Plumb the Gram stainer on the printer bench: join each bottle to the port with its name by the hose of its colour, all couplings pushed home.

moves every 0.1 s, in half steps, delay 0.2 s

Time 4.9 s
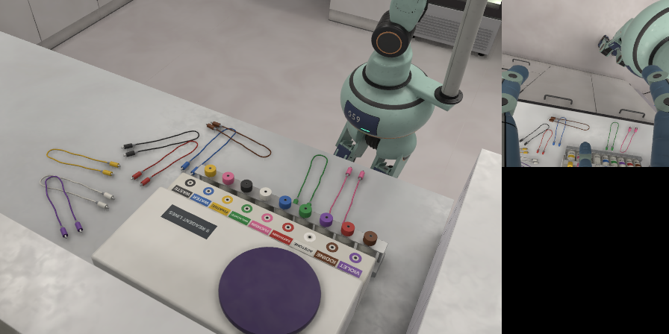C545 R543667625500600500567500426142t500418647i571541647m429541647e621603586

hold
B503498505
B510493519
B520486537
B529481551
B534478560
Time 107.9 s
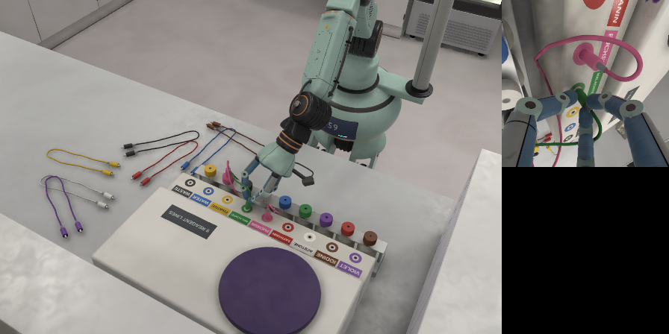C545 R500720444446576463437435457011t500480647i509505644m491506644e562627535

hold
R493514496
hold
R493516496
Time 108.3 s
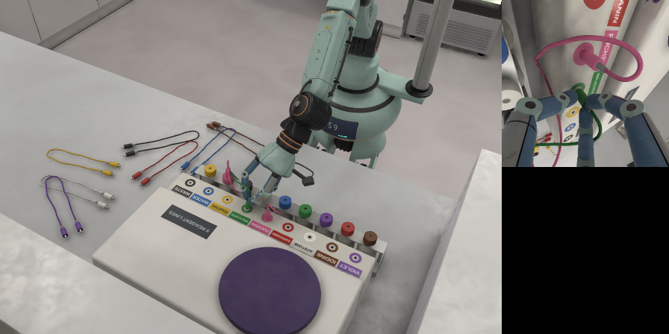C545 R500720444446576463437435457011t500480647i509505644m492506644e562627535

R493514496
R494514497
R496514499
hold
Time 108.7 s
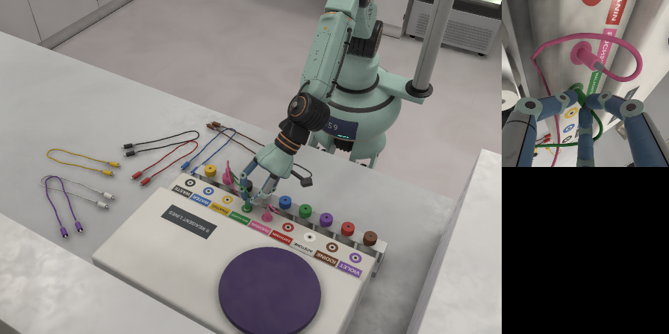C545 R499720443447576463437435457010t500480647i509504644m491505644e562627534

hold
hold
R497512500
R497514500
R497516500
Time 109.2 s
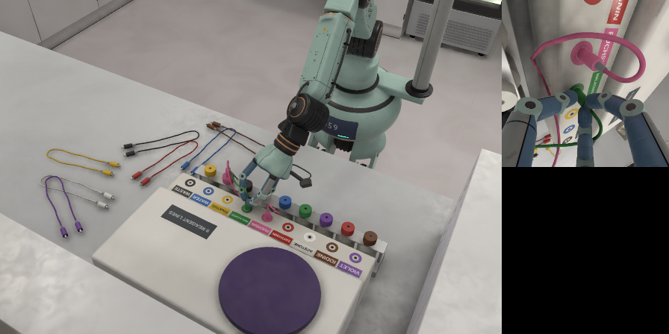C545 R499721443447576463437435457010t500480647i509504644m492504644e561628534

R499518499
hold
hold
R499508499
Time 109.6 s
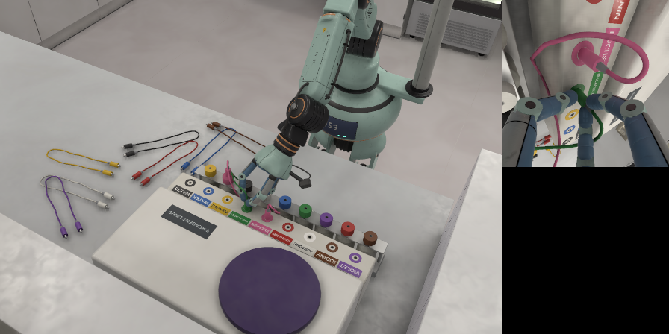C545 R499721443447576463437435457011t500480647i509505644m491505644e561628534

R500500500
R500496500
R501492499
R501490499
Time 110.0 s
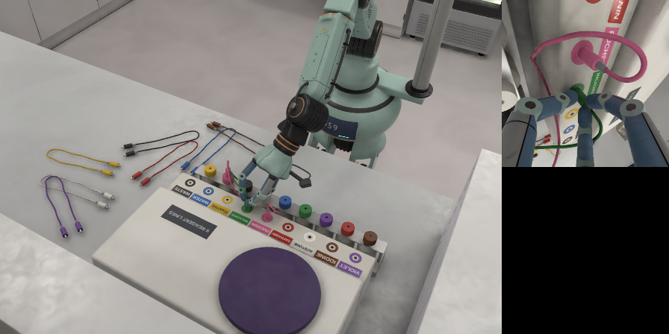C545 R499721443447576463437435457010t500480647i509504644m491504644e561628534

R503488500i492498496m509498496
R501490501
hold
Rm508499496
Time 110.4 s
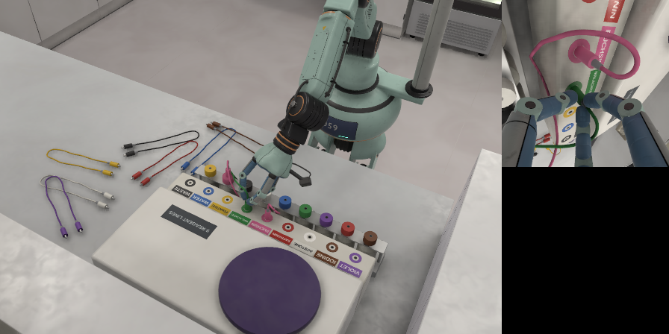C545 R499719443447577464437436457009t500480647i509501644m491501644e562627535

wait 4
R501496501
hold
hold
R501496501
hold
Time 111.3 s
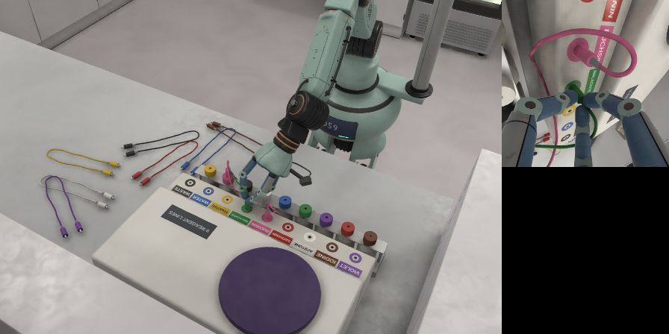C545 R499719443447577464437436457009t500480647i509501644m491501644e562627535

R503494503i509510503m490510503
R506480506i511511503m489511503
R510464507500502497500i512512504m488513504
R519446515503502494500i505504502m491509502
R529434525506502491500i500500501m496505501
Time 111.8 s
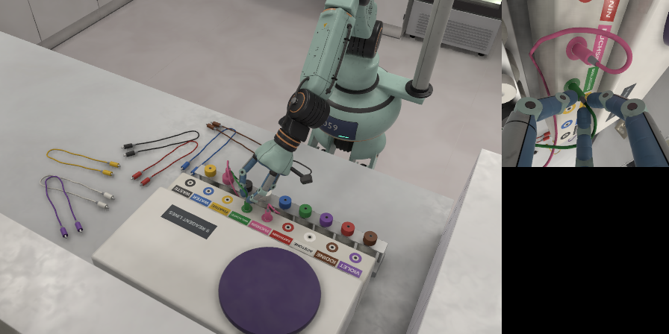C545 R499717444447576463437435457017t500480647i514507645m486507646e562626536

R542438538508506486500i498498500m500501500
R550450546512508479500i498498499m503496499
R559464551515508476500i499499499m504496499
R557478550517508474500
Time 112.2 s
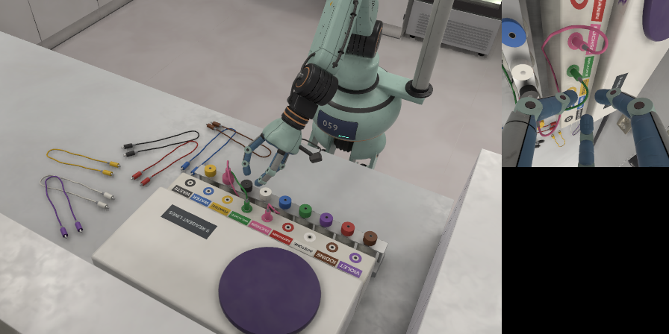C545 R506704449451581467432441457029t500480647i518511647m479515648e566619544

R537492533511506483500m502498500
R513500510m501499500
hold
hold
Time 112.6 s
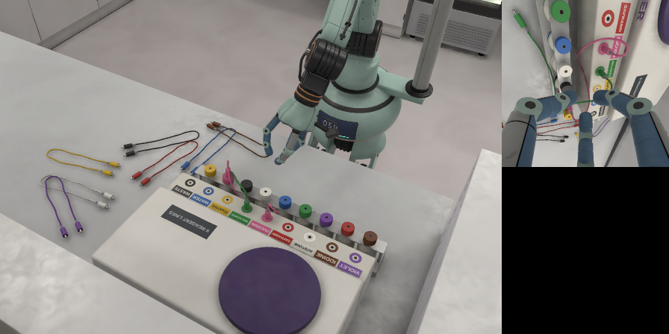C545 R517698459463590477422456456024t500480647i517510646m482511647e570615550

hold
hold
R499502501
R497504500
hold
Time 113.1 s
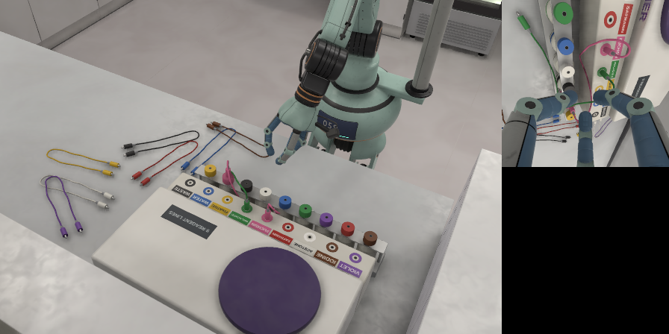C545 R517699459463590478421457456024t500480647i517510646m483510647e570615550

hold
hold
R529500525507504487500t500488500i510506500m490505500
R554504547515510476500t500476500i520512500m480511500
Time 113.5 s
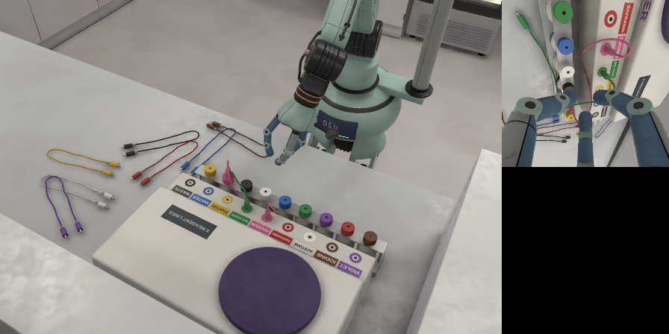C545 R517699459463590478421457456024t500480647i517510646m483510647e569615550

R563510556517510471500t500467500i529517500m471517500
R562520551518510470500t500463500i534519500m467520500
R556534546517510471500t500470499i530517499m470517499
R549552539515510473500t500480499
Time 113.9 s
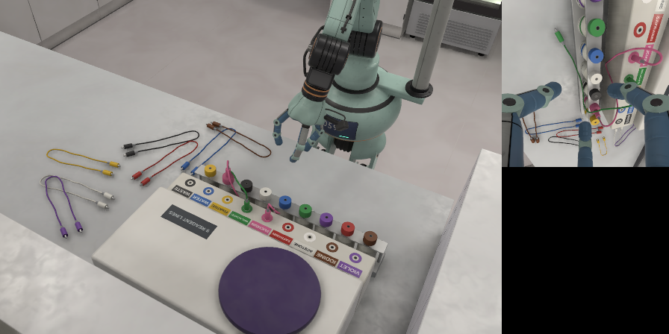C545 R528701469478597489413475458075t500453647i538522647m461522648e571613552

R536570529512508479500
R523580519510504484500t500496500i503502500
R513584510507502490500t500499500m499501500
R509586503504502493500
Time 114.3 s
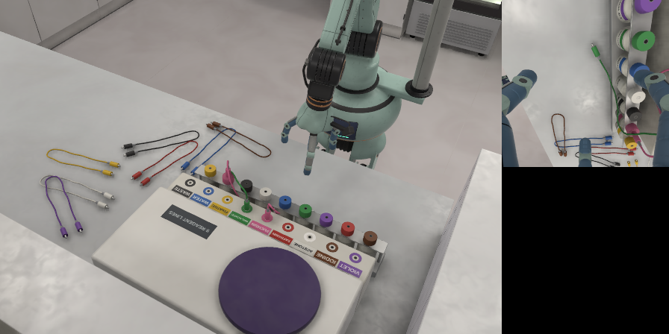C545 R538714477494600500408495462129t500428647i563536646m437536647e570614551

R507586498503502494500
R504586499501502496500
R503580497
R503572497
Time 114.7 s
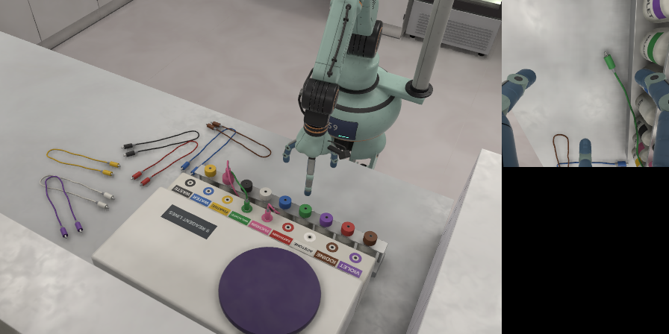C545 R540733477500600503407501463130t500427647i563537647m436537647e566620543

R503554497
R501536499
R500516500500500500500
R500504500
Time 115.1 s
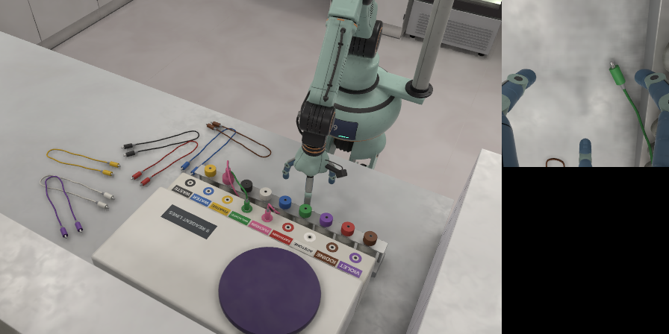C545 R540747477500600503407502464130t500427647i563537647m437537647e563626535

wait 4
R501500499
hold
hold
hold
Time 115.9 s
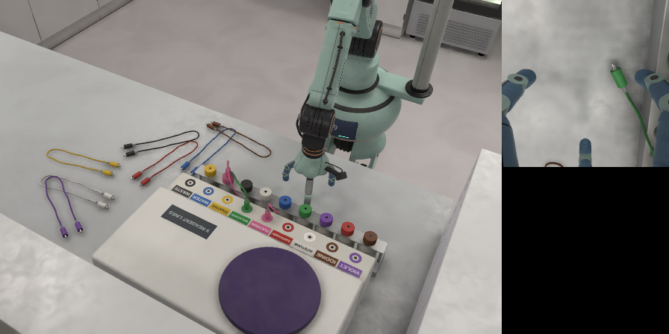C545 R540748477500600503407502464130t500427647i563537647m437537647e563627534

hold
R500504500
R500508500
R500510500
R500512500
R500512500
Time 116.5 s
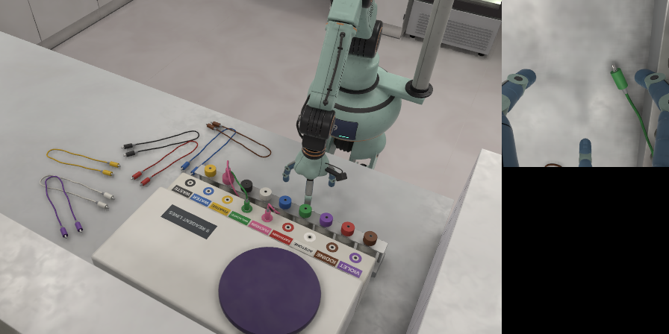C545 R540749476500600503407502464130t500427647i563537647m437537647e563627534

R500512500
R500510500
R500508500
R500506500
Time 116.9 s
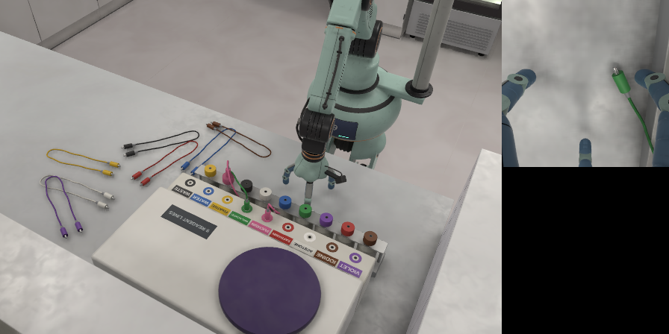C545 R540752476500600503407502464130t500427647i563537647m437537647e563629533

hold
hold
hold
R500500506
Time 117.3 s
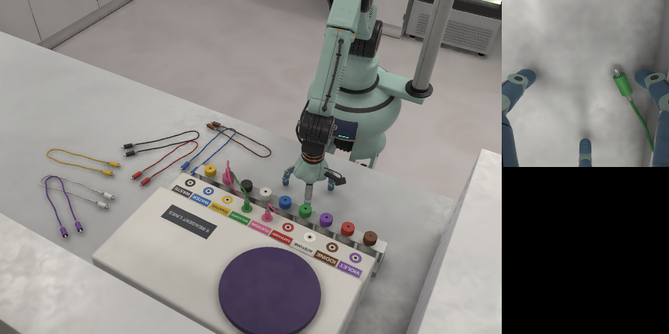C545 R540753476500600503407502464130t500427647i563537647m437537647e562629532

R500500511
R502500518
R505500524
R505500527
R505502527
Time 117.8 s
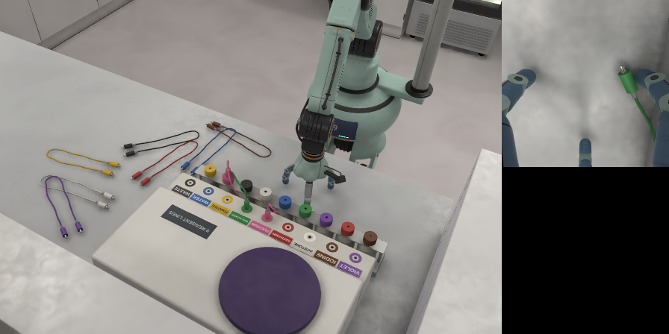C545 R541753479500600503407502464130t500427647i563537647m437537647e562628533

R505500527
R505500527
R505500524
R505500521
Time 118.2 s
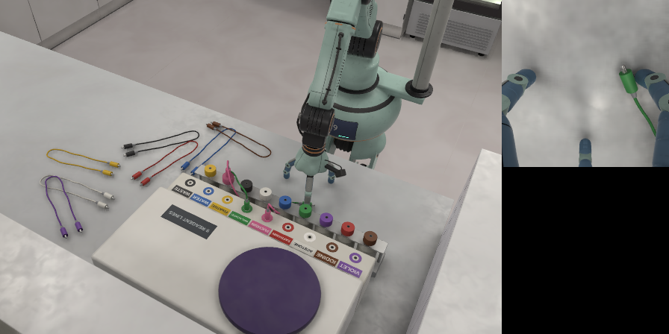C545 R542753485500600503407501464130t500427647i563537647m437537647e563625536

R503500517
R502500513
hold
hold
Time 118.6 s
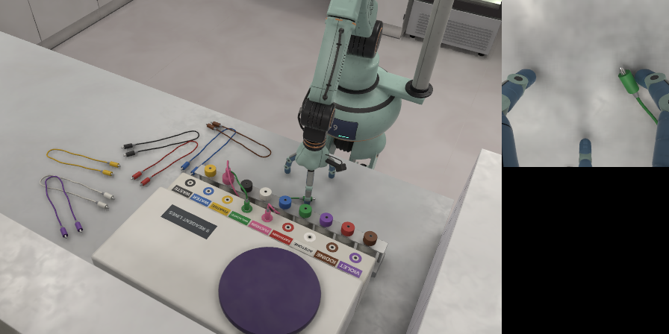C545 R543753489500600503407502464130t500427647i563537647m437537647e563623539

hold
R499500504
R499500510
R499500516
